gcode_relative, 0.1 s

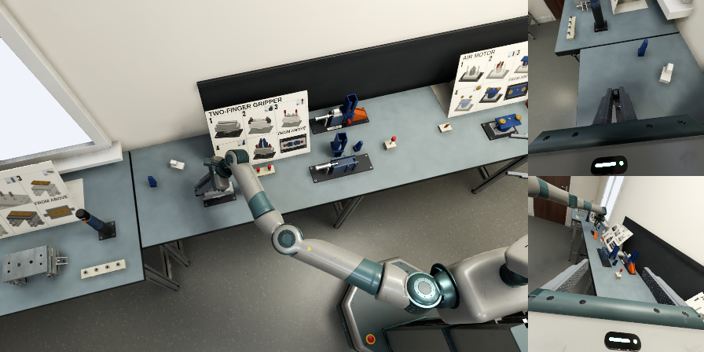R 432 -292 305, 46 86 -23, 87 -40 28, 128. L 664 845 111, 1 66 -75, 100 -1 0, 15. Base. Camera 87 729 1486, 38 -10 -92, -25 -97 0

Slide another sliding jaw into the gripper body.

T2 G91 G1 X0.1 Y-1.1 Z-4.4 A0.0 B0.0 C0.0 S0.4
